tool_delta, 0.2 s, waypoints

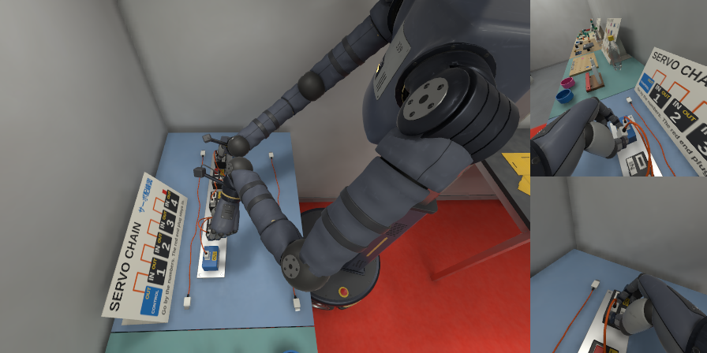R -171 769 660, -42 91 -1, -3 -1 100, 4, tips 17 33 124, 16 60 125, 7 45 63, -10 43 56, -22 42 50. L -147 707 304, -40 91 -1, -2 0 100, 6, tips 15 -32 125, 15 -62 126, 7 -45 64, -10 -43 57, -22 -42 52. Base. Camera 1560, 2 81 59, 100 -2 0

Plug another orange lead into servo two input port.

R496500503500498500496t501530487i505470485m500500501r500500500l500500500 L501500501500500500494t501491498i501509497m500500500r500500500l500500500 B500500500
